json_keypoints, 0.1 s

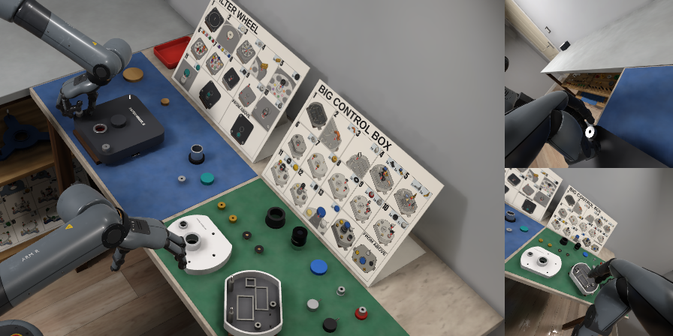R 465 -317 1094, 0 0 -100, 100 0 0, 96, tips 17 -13 122, 29 106 123, 6 107 125, -18 107 121. L 444 329 930, 0 0 -100, 96 -27 0, 30, tips 16 -23 124, 26 -70 124, 6 -70 125, -13 -41 66. Base. Camera 291 -1117 2180, 30 64 -71, 93 -35 8
{"right": {"points": [464.6, -316.6, 1214.4, 406.6, -316.7, 1094.4, 522.6, -316.6, 1094.4], "thumb": [16.8, -12.6, 122.0], "index": [29.1, 106.0, 123.5], "middle": [5.6, 106.9, 124.6], "ring": [-18.0, 106.8, 121.1]}, "left": {"points": [443.3, 329.2, 1049.9, 467.7, 322.3, 930.0, 419.5, 335.7, 929.9], "thumb": [16.5, -23.5, 123.6], "index": [25.6, -69.8, 124.5], "middle": [5.6, -70.1, 124.9], "ring": [-13.1, -40.6, 66.4]}, "base": [0.0, 0.0, 0.000]}

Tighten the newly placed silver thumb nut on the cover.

{"right": {"points": [464.4, -317.0, 1214.9, 406.4, -317.0, 1094.9, 522.4, -316.9, 1094.9]}, "left": {"points": [443.0, 329.1, 1049.7, 467.7, 322.0, 929.8, 419.1, 335.5, 929.6], "thumb": [16.6, -24.1, 123.6], "index": [25.5, -70.1, 124.5], "middle": [5.6, -69.7, 124.9], "ring": [-13.4, -40.8, 65.9]}}
